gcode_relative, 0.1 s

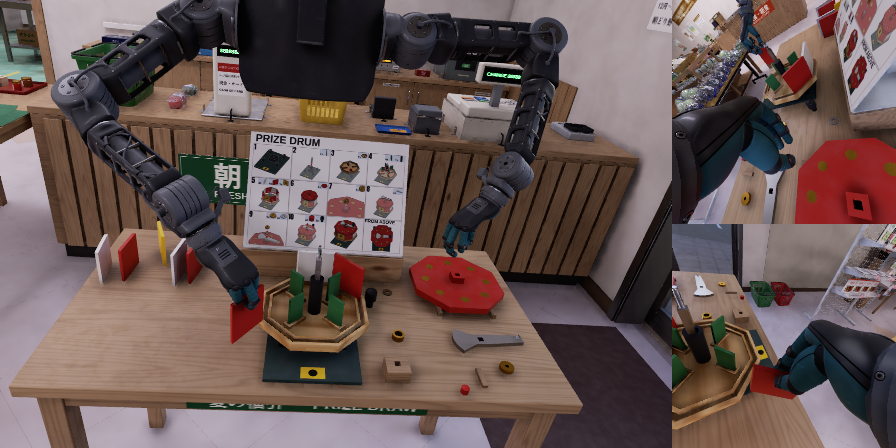R 501 -87 964, -21 19 -96, 71 70 -2, 3, tips 14 35 125, 23 51 126, 6 55 125, -10 42 56. L 282 387 972, 0 0 -100, -48 88 0, 16, tips 15 -31 124, 24 -62 125, 6 -62 125, -10 -40 66. Base. Camera 1208 -11 1516, -88 9 -47, 5 99 10

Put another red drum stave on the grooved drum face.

T1 G91 G1 X2.6 Y23.0 Z2.3 A-0.1 B0.1 C-1.6 S0.0
